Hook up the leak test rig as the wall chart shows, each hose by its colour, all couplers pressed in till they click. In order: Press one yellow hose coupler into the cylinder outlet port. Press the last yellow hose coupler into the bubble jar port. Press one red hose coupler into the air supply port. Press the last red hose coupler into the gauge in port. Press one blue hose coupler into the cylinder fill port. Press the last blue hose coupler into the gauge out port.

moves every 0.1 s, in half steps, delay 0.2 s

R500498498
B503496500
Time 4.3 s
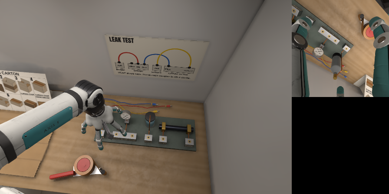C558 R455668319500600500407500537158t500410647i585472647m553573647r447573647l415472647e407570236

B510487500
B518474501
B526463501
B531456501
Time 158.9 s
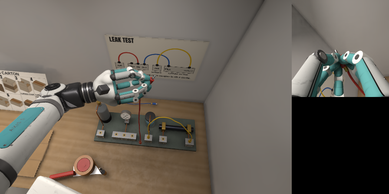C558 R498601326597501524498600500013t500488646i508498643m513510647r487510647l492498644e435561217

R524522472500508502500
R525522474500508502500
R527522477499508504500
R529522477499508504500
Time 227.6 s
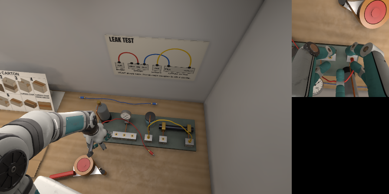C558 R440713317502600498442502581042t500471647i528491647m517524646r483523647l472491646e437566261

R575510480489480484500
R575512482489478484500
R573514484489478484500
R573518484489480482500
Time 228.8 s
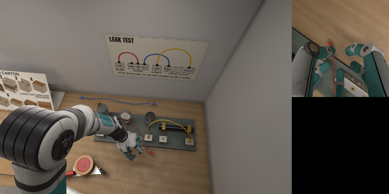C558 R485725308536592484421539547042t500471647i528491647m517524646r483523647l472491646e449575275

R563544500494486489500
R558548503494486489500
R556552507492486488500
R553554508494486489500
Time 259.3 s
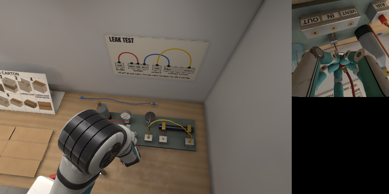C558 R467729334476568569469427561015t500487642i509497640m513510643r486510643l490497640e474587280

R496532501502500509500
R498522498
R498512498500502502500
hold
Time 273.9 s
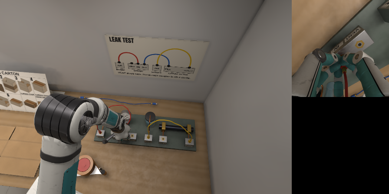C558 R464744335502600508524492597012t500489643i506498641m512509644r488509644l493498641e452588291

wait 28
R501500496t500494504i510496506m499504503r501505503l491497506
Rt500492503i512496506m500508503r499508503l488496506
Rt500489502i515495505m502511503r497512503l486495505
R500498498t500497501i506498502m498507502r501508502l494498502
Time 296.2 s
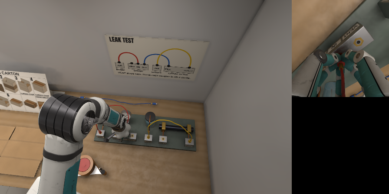C558 R464746338502600509524491597008t500488645i512497645m508510645r493509645l489497645e453590293

R500504498
R501502496
R501498496
hold
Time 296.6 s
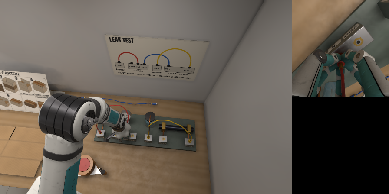C558 R464746338502600508524492597008t500488645i512497645m508510645r493509645l489497645e453590293

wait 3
R501500496
hold
hold
R501498496
R501496494
hold
hold
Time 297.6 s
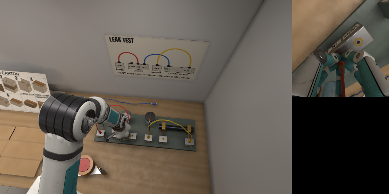C558 R464746338502600508524491597008t500488645i512497645m508510646r493510645l489497645e453590293

R501498496t500522485i469509475m480473474r520473474l531510474
Rt500520486i471509478m481475477r518475477l528509477
R501500496t500513491i479506485m486482484r513482484l520506485
Rt500500498i495501496m496496495r503496495l504501496
Rt500491501i507497501m504506500r495507500l492497501
Rt500490502i508497502m505508501r494508501l490497502
Rt500490502i509496502m505508502r494508502l489496502
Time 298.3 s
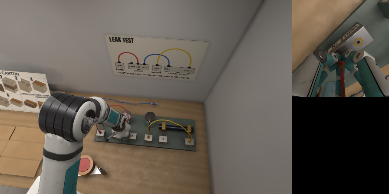C558 R464746338502600509524491597010t500487645i513496645m508511646r492510646l489496645e453590293

Rt500496501i505498501m503505501r497505501l494498501
Ri501499500m501501500r499501500l498499500
Rt500499500i502500500m501501500r499501500l499500500
Rt500496500i505499500m503504500r497504500l496499500
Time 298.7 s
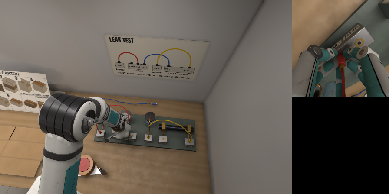C558 R464746337502600508524492597030t500477647i521493647m513519647r486518647l478493647e453590293

Rt500494500i506498500m503505500r497505500l494498500
Rm503504500
hold
hold
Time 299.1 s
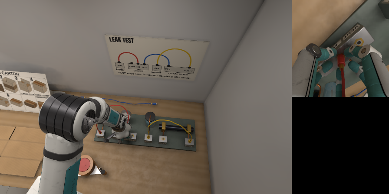C558 R464746337502600508524492597037t500474647i525492647m515521646r484521646l475492647e453590293

R501496496
R503486496
R503474496
R502462492
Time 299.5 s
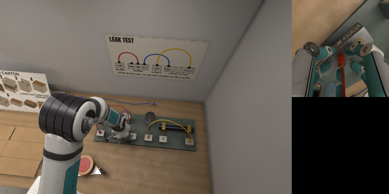C558 R465745337502600508524492597042t500471647i528491647m517523647r483523646l472491647e452589292

R500452488
R499452475
R501454465
R502458458
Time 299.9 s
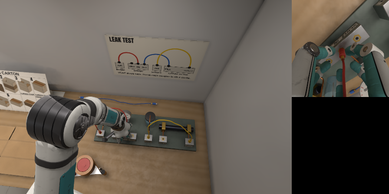C558 R464737336502600508524491597042t500471647i528491647m517523647r483523646l472491647e451584288

R505460456
R507460463500498500500
R511458474498494500500
R514456482498488500500
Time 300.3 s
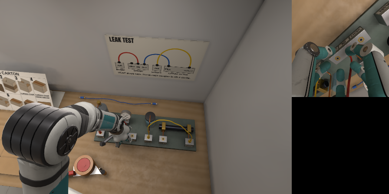C558 R465727326502600509523491597042t500471647i528491647m517523647r483523646l472491647e450575275

R514454489496480499500
R514452491496478501500
R516448493496478501500
R520448494496478499500
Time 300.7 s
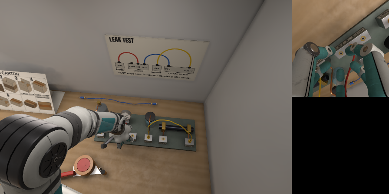C558 R467719324502600507512493599042t500471647i528491647m517523647r483523646l472491647e449571269

R521448496496478499500
R521448496496478499500
R522448494496478499500
R522446494496478499500
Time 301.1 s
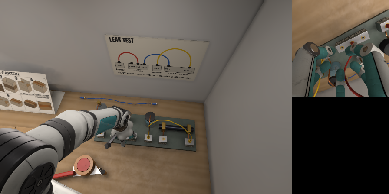C558 R472706323501600504494496600042t500471647i528491647m517523647r483523646l472491647e447566259

R521444498496476499500
R520444500496476501500
R520446500496478501500
R518454502498484500500
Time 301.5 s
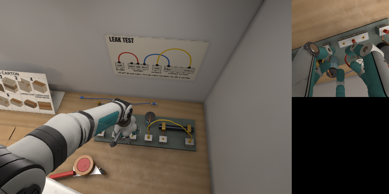C558 R476696323501600502478498598042t500471647i528491647m517523647r483523646l472491647e446564254

R514466503498488500500
R508482502
hold
hold
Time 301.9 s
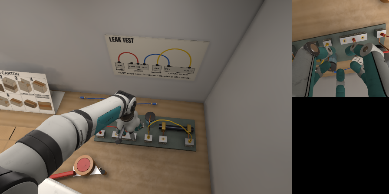C558 R479687323500600500467500594042t500471647i528491647m517523647r483523646l472491647e445563250

hold
hold
hold
hold
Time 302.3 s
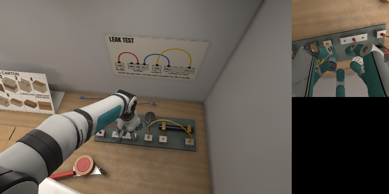C558 R479687323500600500467500595042t500471647i528491647m517523647r483523646l472491647e445563250

R504492511499494496500
R507486528497486493500
R513480545496480489500
R519478557494476487500
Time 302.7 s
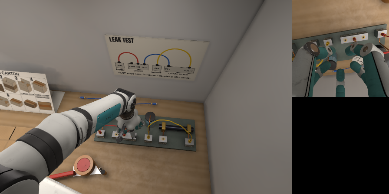C558 R480686326503600499463502593042t500471647i528491647m517523647r483523646l472491647e445563252

R520480565495474485500
R522484565495474483500
R524490564496474481500
R526494564496474481500
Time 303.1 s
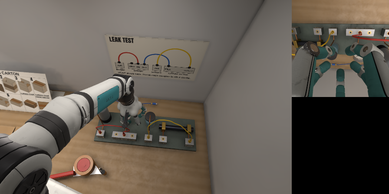C558 R485682340514599496447511584042t500471647i528491647m517523647r483523646l472491647e447567261

R530500567496476481500
R534506568498476479500
R534516566498474481500
R532524563498474481500
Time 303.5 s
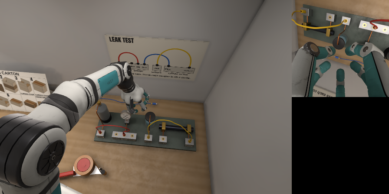C558 R490682353527596496436521574042t500471647i528491647m517523647r483523646l472491647e448571269

R533530560497474483500
R532536557495474483500
R530542555495474483500
R526546552495474483500
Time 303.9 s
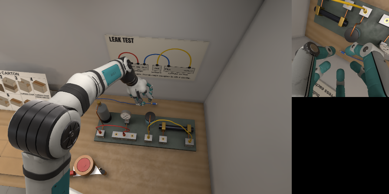C558 R499689369541591499426534557042t500471647i528491647m517523647r483523646l472491647e450581284

R525550548497476485500
R526556546497478485500
R524560541497480485500
R522564541497482485500
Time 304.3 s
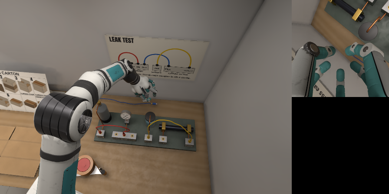C558 R504698379550587503421544544042t500471647i528491647m517523647r483523646l472491647e451588292

R521564537498482487500
R518564532498482487500
R515566525498484489500
R512572521500486492500
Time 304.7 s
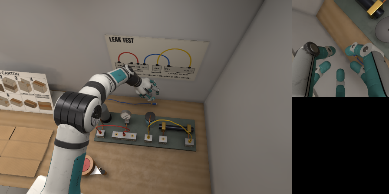C558 R509712389558581508421553531042t500471647i528491647m517523647r483523646l472491647e453601301

R513574519499488494500
R515574517499490494500
R513574515499490496500
R510576512499492496500
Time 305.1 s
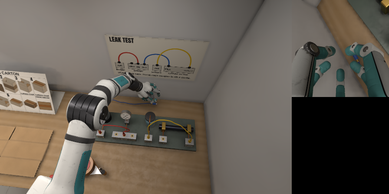C558 R512730395562577512422559521042t500471647i528491647m517523647r483523646l472491647e455617309

R506574511501494496500
R504572509
R505558507500498498500
R506542503
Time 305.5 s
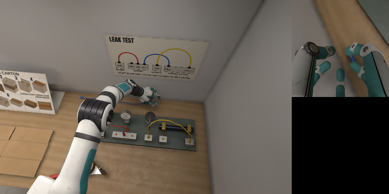C558 R514744398563576514423561518042t500471647i528491647m517523647r483523646l472491647e456628312

R502520500
hold
hold
hold
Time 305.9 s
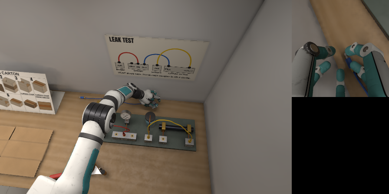C558 R514752399564576514423562517042t500471647i528491647m517523647r483523646l472491647e456638314

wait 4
R502498498
hold
hold
hold
R500500498
R500506500
R500512500
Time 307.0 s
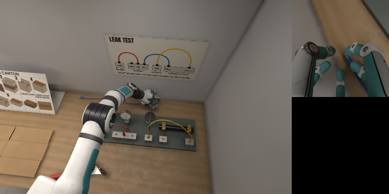C558 R514752399564576515423562517042t500471647i528491647m517523647r483523646l472491647e456638314

R500514500502502500500
R500514500
R502514500500502500500
R502514500500502500500
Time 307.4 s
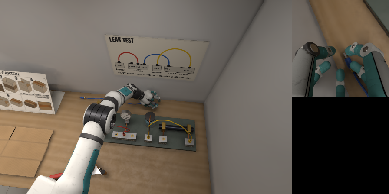C558 R514755400564576514423561518042t500471647i528491647m517523647r483523646l472491647e456641314

R500516500500502500500
R500512500
R500508500
R500502498498500500500
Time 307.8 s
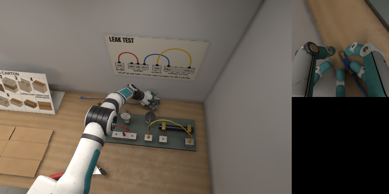C558 R514758400564576513423561519042t500471647i528491647m517523647r483523646l472491647e456646315

R499500496494500501500
R499500494490502500500
R502500492488500500500
R502500490485500501500
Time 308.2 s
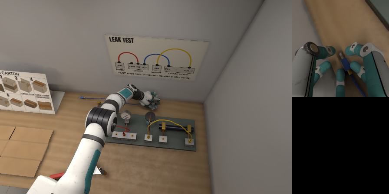C558 R514760400564576511423562518042t500471647i528491647m517523646r483523646l472491647e456649315

R502500488485500501500
R500500490485500501500
R500500492485500501500
R500500492487500502500
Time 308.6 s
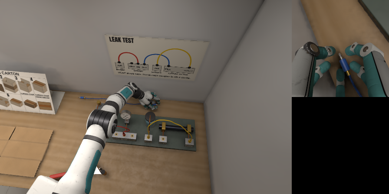C558 R514760399564577503423563511041t500471647i528491647m516522646r483523646l472491647e455653315

R500500492492500500500
hold
Rm501502501
R501498496
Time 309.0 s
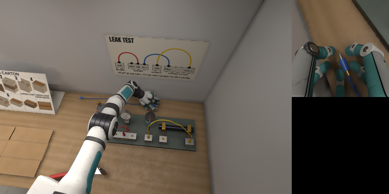C558 R514760397563578496423563506041t500471647i528491647m516522646r483523646l472491647e455659314

Rr500501501
hold
Rr500502501
hold
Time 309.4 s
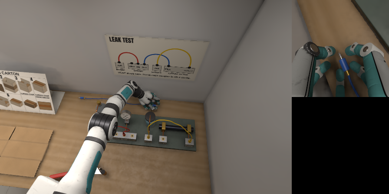C558 R514760397563578496423563506041t500471647i528491647m516523646r483523646l472491647e455659314

R501500496m502503501
R501502496t500502500i498501500m500500501r501499500l502501500
Rt500503500m499499500
R501504496t500504498i495502498m497496498r503496498l505502498
R500504498t500507497i490503496m494493496r507492496l510503496
R498504498t500508496i488504494m493491495r508491495l512504494
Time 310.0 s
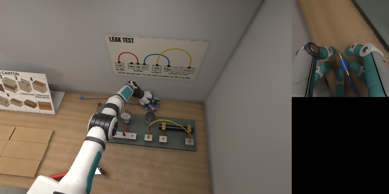C558 R514761397563578496423563506037t500473647i526492647m516521646r484521646l474492647e455659314

Ri491503496l509503496
R500498498500500500500t500504499r506495497
R501496496
Rt500499501i501500501m496500499r504499499l499499501
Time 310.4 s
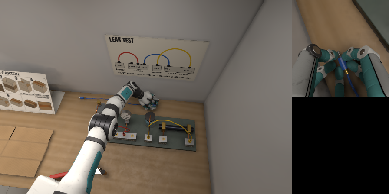C558 R513762397563578496423563506023t500481643i516495642m514514643r487514643l484495642e455660314

R500496498t500499500i500500501m495499498r505499498l500500501
Rt500500499r505498498
Rt500501500i499500500m494498499l501500500
Ri499500499
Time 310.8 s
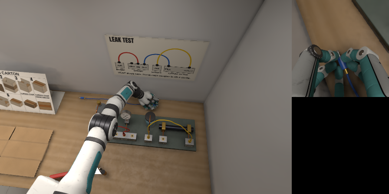C558 R513762397563578496423563505022t500481643i515495642m514513643r487513643l485495642e455660314

R501498496
Rm494499498
hold
hold
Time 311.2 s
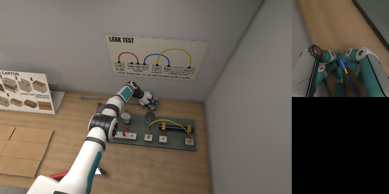C558 R513762397563578496423563505020t500482643i514496641m514512644r487512643l486495642e455661314

Rm495499498
hold
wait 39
R501496496t500499500i502499501m496501499r504500499l498500500
R499494496i501500501m495500499r505499499l500500499
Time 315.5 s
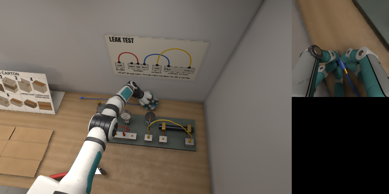C558 R513762397563578496423563505020t500482643i513496641m514512643r486512643l486495642e455661314

R498492498t500500499m495499498r505499498
R500494498i499500500
Rt500501500
hold
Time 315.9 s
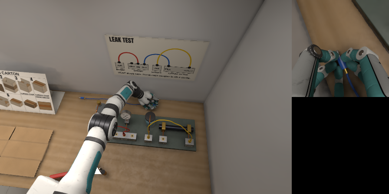C558 R513761397563578496423563505021t500482643i514495642m514513643r487512643l486495641e454660314

hold
hold
R501494496
R499490496
R499484494
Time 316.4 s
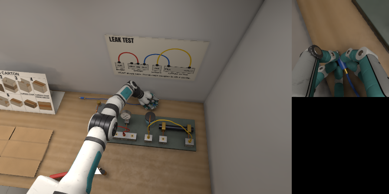C558 R513761397563578496423563505020t500482643i514495642m514512643r487512643l486495641e455660314

R501480494
R501478494
R501482494
R501484494
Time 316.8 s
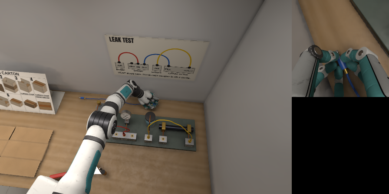C558 R513758397563578496423563505020t500482643i514495642m514512643r487512643l486495641e455654315

R501488494
hold
hold
hold
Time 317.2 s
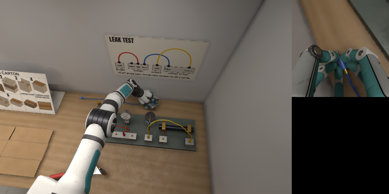C558 R513755396563578496423563505020t500482643i514495642m514512643r487512643l486495641e455651315

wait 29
R500494498
Rt500503498i496502497m492495496r508495496l504502498
R501492496t500504498i495502497m491495495r509494495l505502498
R501492496t500506498i493503497m490493495r510493495l507502498
